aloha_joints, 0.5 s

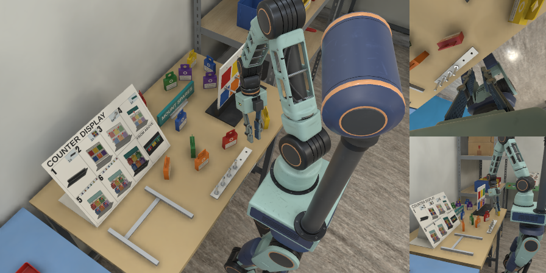R joints 19 24 -17 133 8 43 -16, 239 -147 937, -28 17 -95, -45 -89 -3, 22. Torso joints 416. Base. Camera -75 672 2018, 34 -52 -79, -84 -55 0
[0.339, 0.422, -0.288, 2.318, 0.143, 0.756, -0.279, 0.16, 0.416, 0.000, 0.000, 0.000]

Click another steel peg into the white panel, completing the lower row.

[0.183, 0.604, -0.186, 2.216, 0.246, 0.868, -0.053, 0.16, 0.416, 0.000, 0.000, 0.000]
